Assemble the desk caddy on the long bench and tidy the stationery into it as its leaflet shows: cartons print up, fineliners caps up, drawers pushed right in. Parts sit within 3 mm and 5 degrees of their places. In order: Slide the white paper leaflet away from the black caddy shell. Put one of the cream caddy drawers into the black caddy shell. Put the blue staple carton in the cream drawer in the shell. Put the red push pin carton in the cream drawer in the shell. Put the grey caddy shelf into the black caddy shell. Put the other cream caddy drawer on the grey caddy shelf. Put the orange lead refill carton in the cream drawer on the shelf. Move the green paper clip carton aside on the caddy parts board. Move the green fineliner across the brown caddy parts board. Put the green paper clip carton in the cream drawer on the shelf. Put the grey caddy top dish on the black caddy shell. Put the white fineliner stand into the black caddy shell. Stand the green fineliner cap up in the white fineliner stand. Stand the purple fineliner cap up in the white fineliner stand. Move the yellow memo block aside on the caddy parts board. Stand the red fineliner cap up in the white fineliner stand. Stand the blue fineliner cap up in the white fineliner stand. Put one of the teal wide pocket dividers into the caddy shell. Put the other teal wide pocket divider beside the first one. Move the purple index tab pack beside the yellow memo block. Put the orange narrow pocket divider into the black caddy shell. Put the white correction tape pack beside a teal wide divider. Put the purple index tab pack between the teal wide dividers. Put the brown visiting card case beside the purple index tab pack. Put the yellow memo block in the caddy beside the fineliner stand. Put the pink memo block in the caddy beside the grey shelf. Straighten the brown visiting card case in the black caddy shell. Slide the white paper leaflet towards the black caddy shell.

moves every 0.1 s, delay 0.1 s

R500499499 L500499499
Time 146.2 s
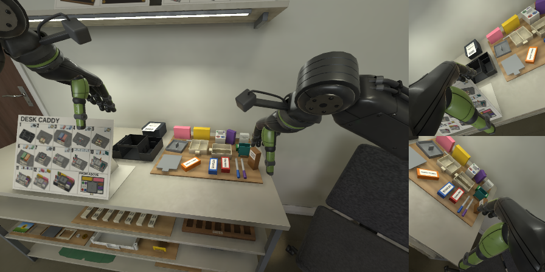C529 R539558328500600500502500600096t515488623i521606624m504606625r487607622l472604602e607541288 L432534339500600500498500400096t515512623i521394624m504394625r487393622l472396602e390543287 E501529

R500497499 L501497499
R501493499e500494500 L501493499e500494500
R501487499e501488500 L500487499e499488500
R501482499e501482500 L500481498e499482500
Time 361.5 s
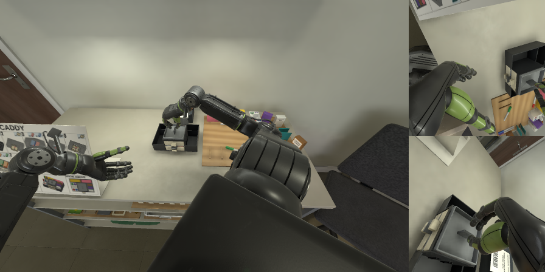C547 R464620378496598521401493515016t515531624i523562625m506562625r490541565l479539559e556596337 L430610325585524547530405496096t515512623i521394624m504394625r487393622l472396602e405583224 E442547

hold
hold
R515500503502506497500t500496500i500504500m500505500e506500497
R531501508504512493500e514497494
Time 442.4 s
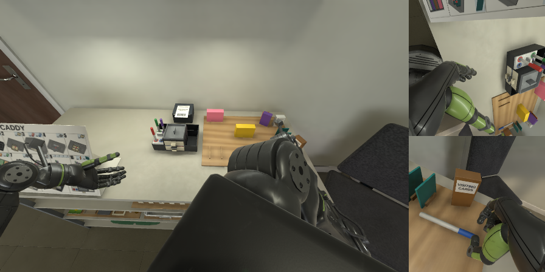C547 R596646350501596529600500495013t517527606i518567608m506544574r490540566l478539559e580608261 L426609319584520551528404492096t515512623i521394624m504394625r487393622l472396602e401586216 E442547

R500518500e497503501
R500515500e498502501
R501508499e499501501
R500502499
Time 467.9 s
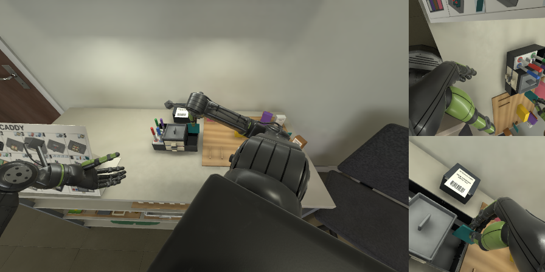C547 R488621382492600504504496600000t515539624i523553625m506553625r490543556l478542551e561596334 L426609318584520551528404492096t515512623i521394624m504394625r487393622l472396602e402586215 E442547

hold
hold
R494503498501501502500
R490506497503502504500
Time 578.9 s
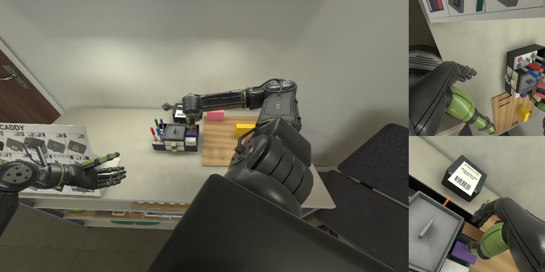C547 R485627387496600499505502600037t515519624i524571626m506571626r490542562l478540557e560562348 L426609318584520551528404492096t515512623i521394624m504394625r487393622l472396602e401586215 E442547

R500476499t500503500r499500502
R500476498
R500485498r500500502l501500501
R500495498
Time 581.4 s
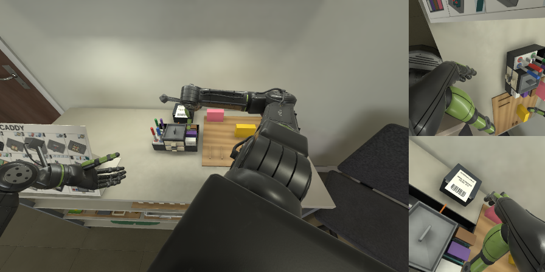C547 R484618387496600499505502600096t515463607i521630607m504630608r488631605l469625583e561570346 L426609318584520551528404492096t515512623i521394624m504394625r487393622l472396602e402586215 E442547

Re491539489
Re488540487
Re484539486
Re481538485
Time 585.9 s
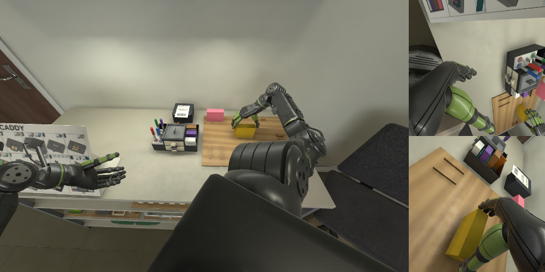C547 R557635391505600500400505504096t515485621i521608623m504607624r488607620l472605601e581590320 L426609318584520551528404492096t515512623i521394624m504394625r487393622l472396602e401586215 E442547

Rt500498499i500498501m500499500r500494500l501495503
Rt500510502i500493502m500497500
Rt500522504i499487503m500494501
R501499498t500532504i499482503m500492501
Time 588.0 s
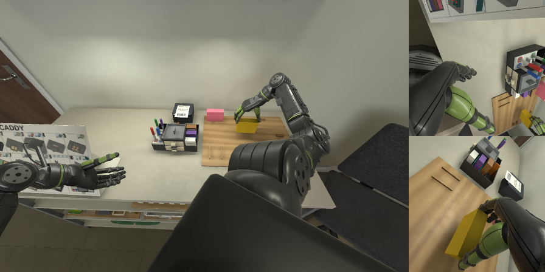C547 R557624391506600500400506504096t515488623i521601625m504601625r488592621l473591609e582587321 L426609318584520551528404492096t515512623i521394624m504394625r487393622l472396602e401586215 E442547

R489479498500494507500
R478472499501490511500
R464471501501488517500
R453476501501487521500
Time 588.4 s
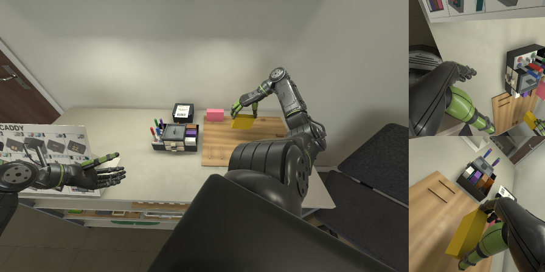C547 R546614391488599500401488490096t515488623i521601625m504601625r488591621l473591609e579586326 L426609318584520551528404492096t515512623i521394624m504394625r487393622l472396602e401586215 E442547

R446483500501488523500
R442489500500489523500e479506515
R442492500499490521500
R443491502498493518500
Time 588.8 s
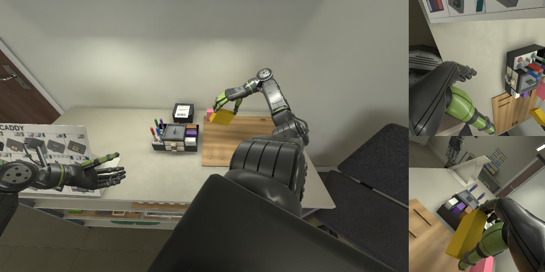C547 R524609392460592497412460475096t515488623i521600625m504601625r488591621l473591609e572589330 L426609318584520551528404492096t515512623i521394624m504394625r487393622l472396602e401586215 E442547

R442488504495496513500
R441485506491499507500
R440484507490502502500
R440484507489505496500
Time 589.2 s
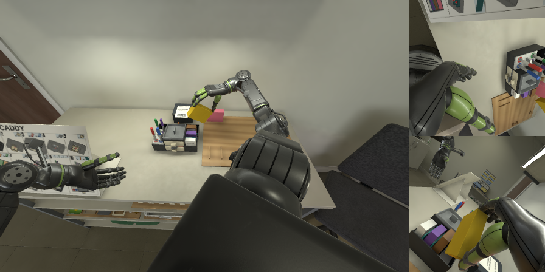C547 R497604394447583485420445476096t515488623i521600625m504601625r488591621l473591609e560590338 L426610318584520551528404492096t515512623i521394624m504394625r487393622l472396602e401586215 E442547

R441484505489507490500
R444485504493509484500
R447487504499510479500
R451488504505511476500
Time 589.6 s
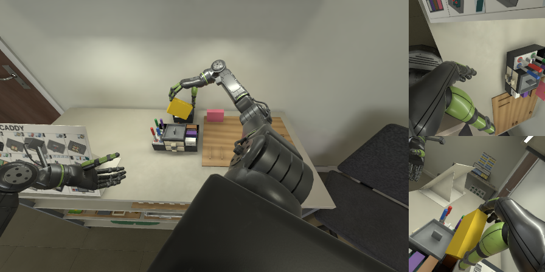C547 R473599397462590479409459491096t515488623i521600625m504601625r488591621l473591609e547584347 L426610318584520551528404492096t515512623i521394624m504394625r487393622l472396602e401586214 E442547

R455487502508511475500
R461494501510509477500
R468507501512507479500
R478522499510504484500
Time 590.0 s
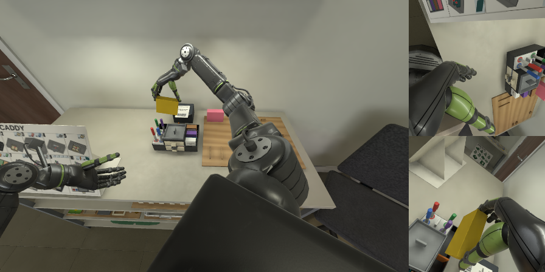C547 R456597399495600493400495501096t515488623i521600625m504601625r488591621l473591609e531576353 L426610318584520551528404492096t515512623i521394624m504394625r487393622l472396602e402586215 E442547

R488533496507501491500
R496536495505500496500
R500533496
R501521497
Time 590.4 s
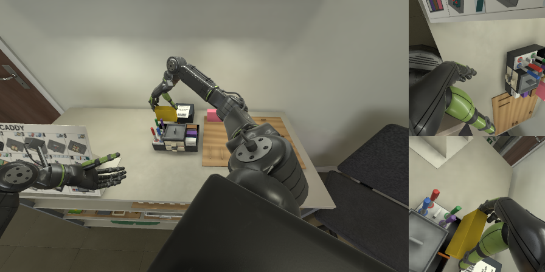C547 R451612399508600502400508504096t515488623i521600625m504601625r488591621l473591609e526579352 L427610318584520551528404492096t515512623i521394624m504394625r487393622l472396602e402586215 E442547

R500507498
hold
hold
hold
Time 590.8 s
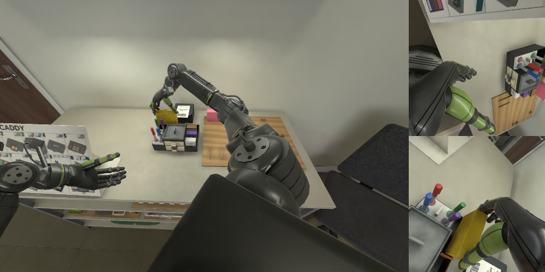C547 R451616399508600502400508504096t515488623i521600625m504601625r488591621l473591609e527581351 L426609318584520551528404492096t515512623i521394624m504394625r487393622l472396602e402586215 E442547

R499498496
R498498494499500500500
hold
R500498497
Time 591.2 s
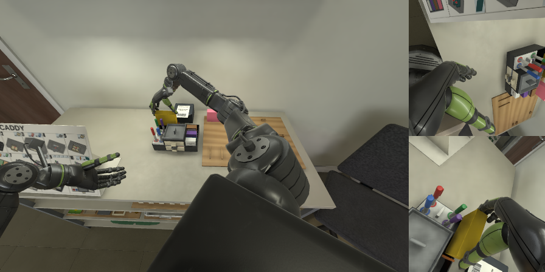C547 R451616398508600501400508504096t515488623i521600625m504601625r488591621l473591609e526582351 L426610318584520551528404492096t515512623i521394624m504394625r487393622l472396602e402586215 E442547

R501502498
R501506499
R501507499
R500507499
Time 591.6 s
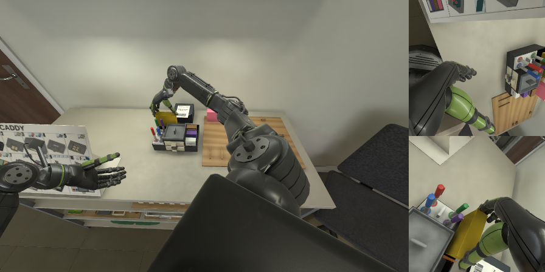C547 R451619398508600501400508504096t515488623i521600625m504601625r488591621l473591609e527583351 L426610318584520551528404492096t515512623i521394624m504394625r487393622l472396602e402586215 E442547

R500507499
R501507498
R501506498
R500504499
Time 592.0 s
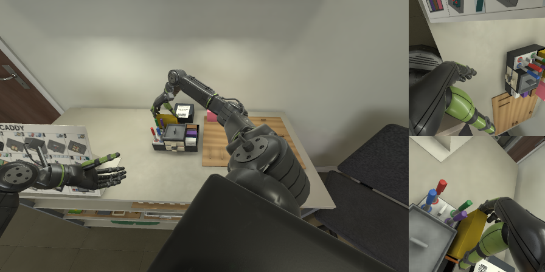C547 R451622398508600501400508504096t515488623i521600625m504601625r488591621l473591609e527584350 L426610318584520551528404492096t515512623i521394624m504394625r487393622l472396602e402586215 E442547

hold
hold
hold
R500503498500500499500
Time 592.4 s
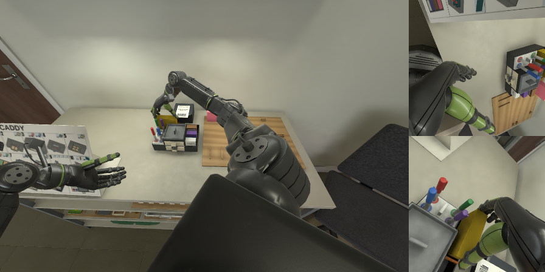C547 R451624398508600501400508504096t515488623i521600625m504601625r488591621l473591609e526584350 L426609318584520551528404492096t515512623i521394624m504394625r487393622l472396602e402586215 E442547

R500509499500499498500
R499512498500499497500
R498512498501499497500
R499512498501500498500
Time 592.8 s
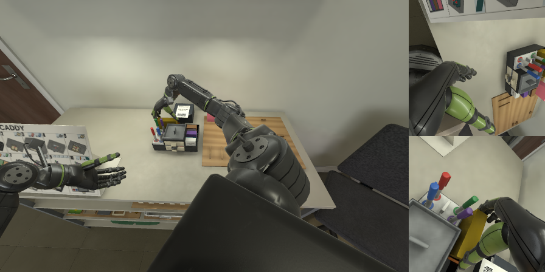C547 R450628398511599501401511503096t515488623i521600625m504601625r488591621l473591609e524585350 L426610318584520551528404492096t515512623i521394624m504394625r487393622l472396602e402586215 E442547

R499511498500500499500t500534504m501487500
R500506498
hold
R501498499
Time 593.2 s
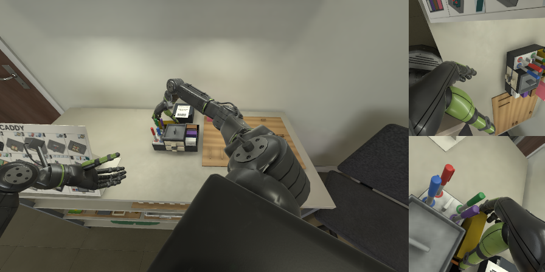C547 R450633398513599501401513502096t515488623i522600625m504601625r488591621l473591609e523587349 L426610318584520551528404492096t515512623i521394624m504394625r487393622l472396602e402586215 E442547

hold
Rt500525505i499485502m500490501
Rt500508502i500495501m500497500l500501500
Rt500499500i500501500m500501500r500501500
Rt500497498i500503500m500503500r500504500l500503499
R501498498t500494497i500502501m500505500r500506500l500505498
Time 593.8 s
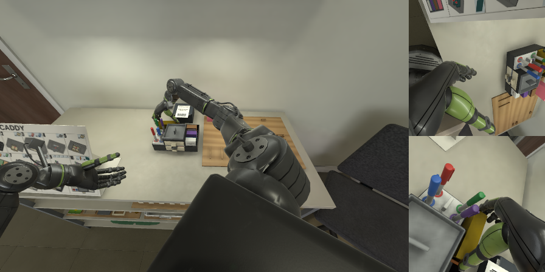C547 R450633398513599501401513502096t515488623i522602625m504602625r488593621l473592608e523587349 L426610318584520551528404492096t515512623i521394624m504394625r487393622l472396602e402586215 E442547

Rt500496498i500509497m500508498r500516499l500509496
Rt500499500i500506497r500515499l499513493
Rt500502501i499504498m500503499l499511494
R500497498
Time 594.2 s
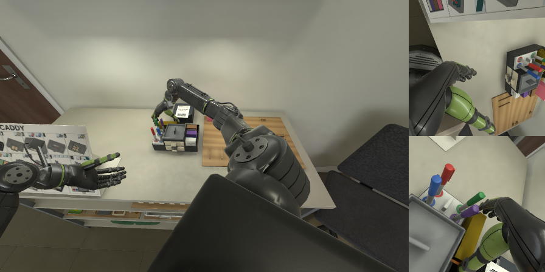C547 R450633398513599501401513502096t515484621i522609622m504609624r488608620l472603603e523587349 L426610318584520551528404492096t515512623i521394624m504394625r487393622l472396602e402586215 E442547

R500490498l500503498
R501481498l500502499
R501476498l500500499
R501476498
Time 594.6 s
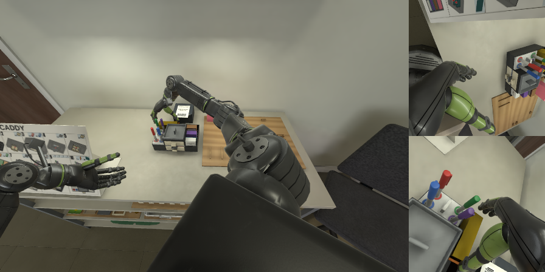C547 R450627398513599502401513502096t515485622i521609622m504609624r488610620l472607600e523585350 L426609318584520551528404492096t515512623i521394624m504394625r487393622l472396602e402586215 E442547

R501484498e500492504
hold
Rl500502499
hold
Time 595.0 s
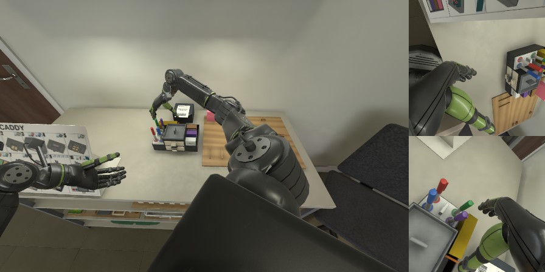C547 R450623398513599502401513502096t515485622i521609622m504609624r488610620l473604602e524582351 L426609318584520551528404492096t515512623i521394624m504394625r487393622l472396602e402586215 E442547

R502499499500500501500t500496498i500503498m500504498r500503498l499506496
R513499504498500505500l500504497
R527500510497500511500r500503498l499504497
R540500515496501517500
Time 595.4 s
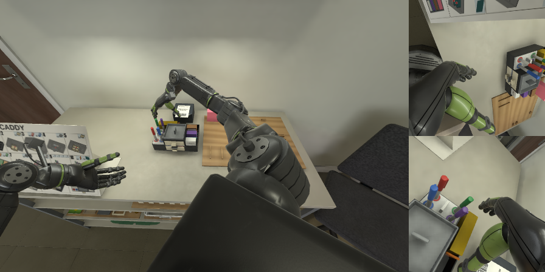C547 R454623399507600499400507502096t515482620i521611621m504613622r488612619l473608600e527583351 L426609318584520551528404492096t515512623i521394624m504394625r487393622l472396602e402586215 E442547

R549500517495501520500i500501500
R554499517498501518500l499503497
R556499516502501514500
R556499516505502510500
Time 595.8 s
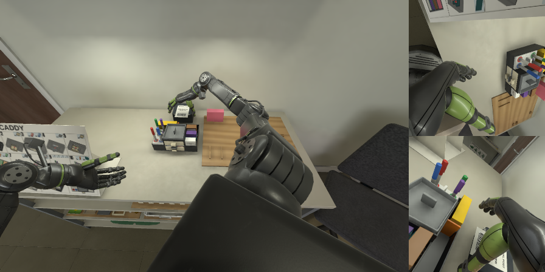C547 R477623408478597497403478504096t515481620i521613620m504613622r488613618l472608599e548584347 L426609318584520551528404492096t515512623i521394624m504394625r487393622l472396602e401586215 E442547

R555501517506502505500
R556501519507501500500
R555501520508501495500
R549502519507501489500
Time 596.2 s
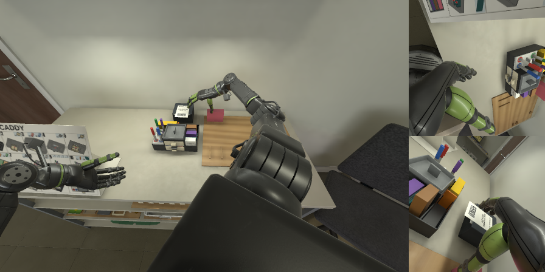C547 R502624418475597508403475503096t515481620i521613621m504613622r488613618l472608600e557581345 L426609318584520551528404492096t515512623i521394624m504394625r487393622l472396602e401586215 E442547

R543503516506500485500
R533503511505500487500
R524502506504500490500
R513500501502500494500
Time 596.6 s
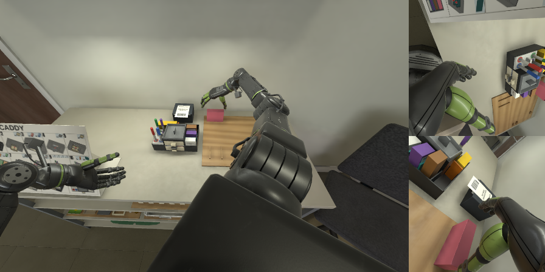C547 R518626424493599516400493502096t515481620i521613621m504613622r488613618l472608600e557576346 L426609318584520551528404492096t515512623i521394624m504394625r487393622l472396602e401586215 E442547

hold
hold
R500498498
R500498498
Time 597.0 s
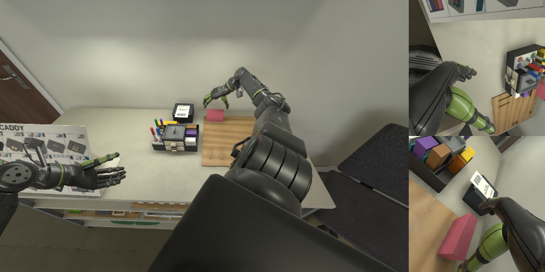C547 R519626424495599516400495502096t515481620i521613621m504613622r488613618l472608600e558575346 L426609318584520551528404492096t515512623i521394624m504394625r487393622l472396602e401586215 E442547

hold
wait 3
R500499497
hold
R500498497
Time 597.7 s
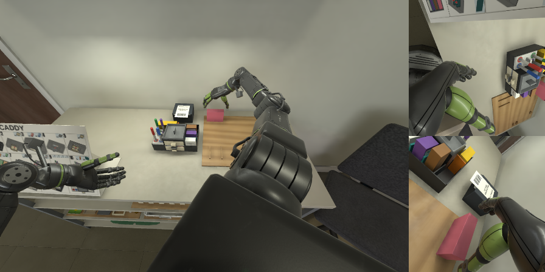C547 R519626424495599516400495502096t515481620i521613621m504613622r488613618l472608600e557575346 L426609318584520551528404492096t515512623i521394624m504394625r487393622l472396602e401586215 E442547

hold
hold
R500505498500501500500
R499513499500502500500
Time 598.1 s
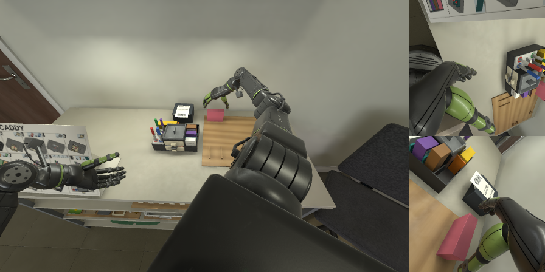C547 R519626424495599516400495502096t515481620i521613621m504613622r488613618l472608600e558575346 L426609318584520551528404492096t515512623i521394624m504394625r487393622l472396602e401586215 E442547

R498519499
R500521499
R500513498
R500502498
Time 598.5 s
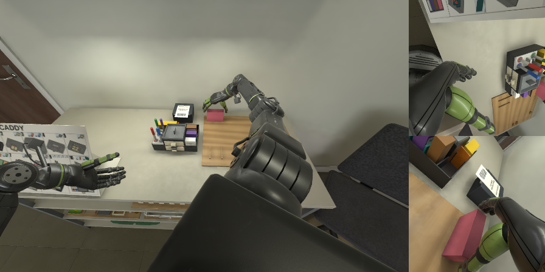C547 R518635425495599516400495504096t515481620i521613621m504613622r488613618l472608600e554579346 L426609318584520551528404492096t515512623i521394624m504394625r487393622l472396602e401586215 E442547

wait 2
Rt500504502i500493503m500493503r500494503l500492505
Rt500513505i500487505m500487503r500488504l500488507
Rm500487502r500488503l500489506
Rt500510503i500492502m500490501r500490501l500496502
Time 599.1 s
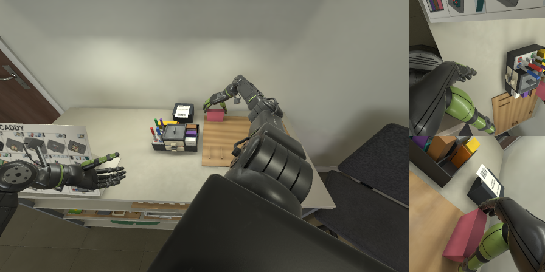C547 R518635425496599516400495504096t515485622i521606623m504607624r488608620l472601604e554580346 L426609318584520551528404492096t515512623i521394624m504394625r487393622l472396602e401586215 E442547

Rt500503501i500502500m500498501r500497500l500503499
Rt500515503i500496501m500495501
Rt501526504i500490502m500492501
Rt501529504i500485503m500490501
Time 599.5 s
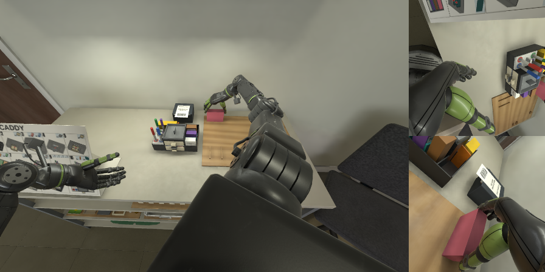C547 R518635425496599516400495504096t515489623i521606624m504603625r488600621l472599605e554579347 L426609318584520551528404492096t515512623i521394624m504394625r487393622l472396602e401586215 E442547

Rt500529504i499483504m500485500r500498500l500499500
Rt500530504i499482505m500484500r500496500l500498501
R499494497
R499489497m500485500
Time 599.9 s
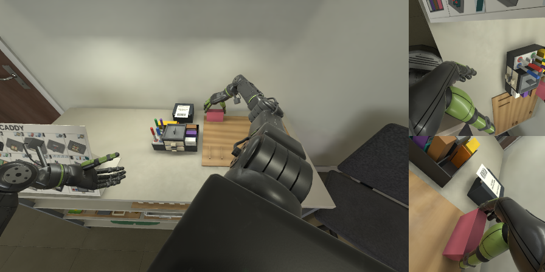C547 R518635425496599516400495504096t515490623i521606624m504603625r488597621l473596607e554579347 L426609318584520551528404492096t515512623i521394624m504394625r487393622l472396602e401586215 E442547

R500484499
R500480499
R500476498
R500476498e504488502
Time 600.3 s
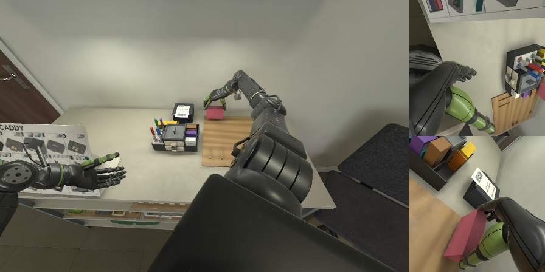C547 R518629425496599516400495504096t515489623i521606624m504603625r488596621l472596606e555577346 L426609318584520551528404492096t515512623i521394624m504394625r487393622l472396602e401586214 E442547

R500484498
hold
R500497497
hold
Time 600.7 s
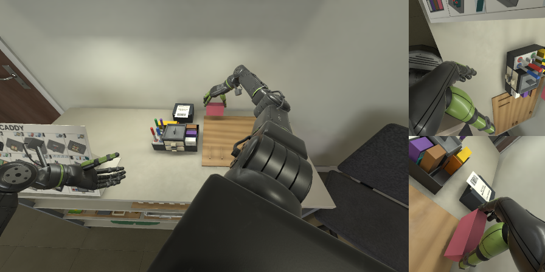C547 R518624425496599516400495504096t515489623i521606624m504603625r488596621l472596606e557574347 L426609318584520551528404492096t515512623i521394624m504394625r487393622l472396602e401586215 E442547

hold
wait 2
R489492490497496501500
R475485481495493501500
R463480474495492501500
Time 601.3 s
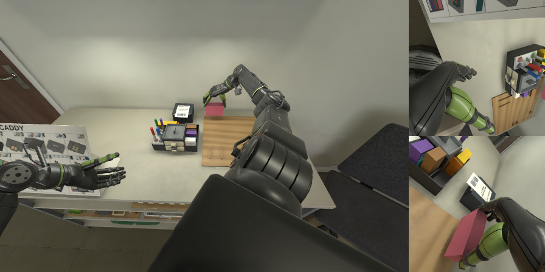C547 R514622423494599513400494500096t515489623i521606624m504603625r488596621l472596606e556574347 L426609318584520551528404492096t515512623i521394624m504394625r487393622l472396602e401586214 E442547

R458478469495493500500
R456474468
R457472469499500500500
R459474468500505500500e508490499
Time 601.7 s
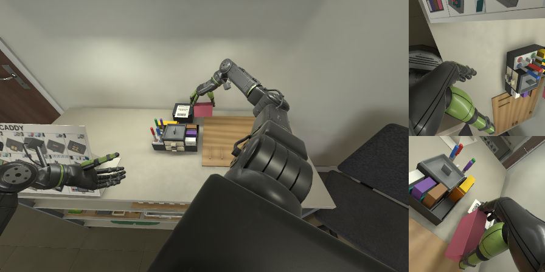C547 R497614412494600507400494493096t515489623i521606624m504603625r488596621l472596606e557573347 L426609318584520551528404492096t515512623i521394624m504394625r487393622l472396602e401586214 E442547

R460480468501509500500
R470497474501509501500
R482513482501506501500
R492520490501503501500
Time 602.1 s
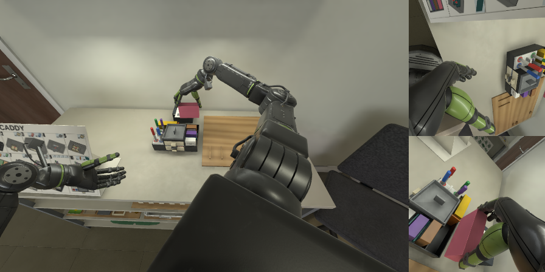C547 R480609399496600508400495504096t515489623i521606624m504603625r488596621l472597606e561571346 L426609318584520551528404492096t515512623i521394624m504394625r487393622l472396602e402586215 E442547

R498519495
R501511497
hold
hold
